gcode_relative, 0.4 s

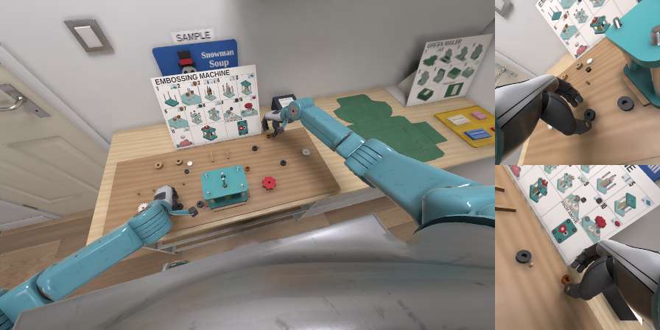R 614 -252 56, 3 1 -100, 92 39 3, 35, tips 15 22 124, 24 72 126, 6 72 125. L 365 184 50, 5 1 -100, -97 -24 -5, 40, tips 15 -19 124, 24 -74 125, 6 -74 125. Base. Camera 112 -17 624, 52 -13 -85, -24 -97 0

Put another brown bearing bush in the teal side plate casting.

T1 G91 G1 X0.9 Y-0.2 Z-4.7 A0.0 B0.0 C0.0 S35.7
T2 G91 G1 X0.0 Y0.0 Z0.0 A0.0 B0.0 C0.0 S39.8
